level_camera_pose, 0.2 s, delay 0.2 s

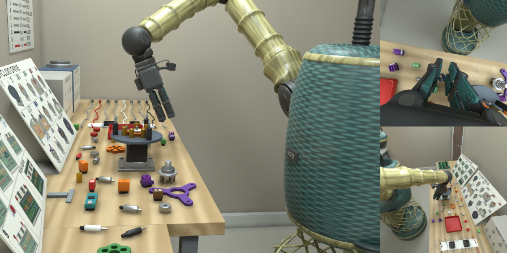R -65 244 1189, 40 92 2, 6 0 -100, 17. Camera 375, 1 23 97, 100 -5 0
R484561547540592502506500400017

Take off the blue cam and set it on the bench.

R484581549540592499498500400012
